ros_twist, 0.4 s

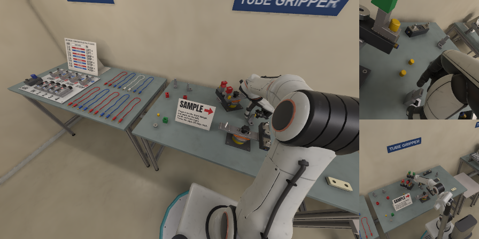R 690 -62 59, 0 0 -100, 45 -89 0, 31, tips 21 30 177, 21 103 178, 9 62 105, -14 57 94, -31 55 85. Base. Camera 14 186 643, 61 25 -76, 38 -93 0

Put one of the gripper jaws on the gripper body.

twist: {linear: {x: 0.000, y: 0.000, z: -0.027}, angular: {x: 0.00, y: 0.00, z: 0.00}}
gripper: {position: 0.031}
thumb: {thumb_x: 0.000, thumb_y: 0.000, thumb_z: 0.000}
index: {index_x: 0.000, index_y: 0.000, index_z: 0.000}
middle: {middle_x: 0.000, middle_y: 0.000, middle_z: 0.000}
ring: {ring_x: 0.000, ring_y: 0.000, ring_z: 0.000}
little: {little_x: 0.000, little_y: 0.000, little_z: 0.000}
cmd_vel: {linear: {x: 0.000, y: 0.000}, angular: {z: 0.000}}
